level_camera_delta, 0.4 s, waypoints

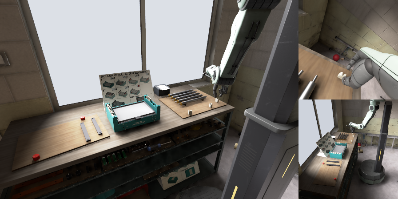R 576 562 1201, 0 100 0, 96 0 28, 16, tips 19 31 149, 20 81 150, 8 52 90, -13 48 80. Base. Camera 633, 0 44 90, 100 1 0

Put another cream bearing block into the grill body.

R501534501500500500501t500500500i500500500m500500500r500500500 B500500500
